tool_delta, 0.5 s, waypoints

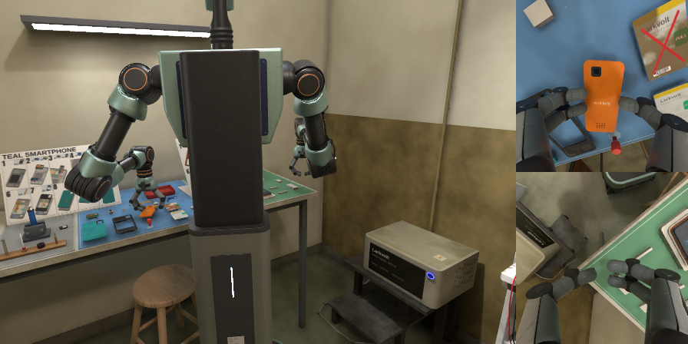R 195 416 1377, 0 100 0, -99 0 14, 13, tips 0 -15 130, 12 14 130, -12 15 131. L -459 484 1176, 0 100 0, 100 0 2, 39, tips 0 30 130, 12 -26 131, -12 -27 131. Base. Camera 511, -1 27 96, 100 3 0

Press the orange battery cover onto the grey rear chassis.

R500501500500500499501t500500500i500500500m500500500 L496520500500499493486t500498498i500501500m500503499 B500500500
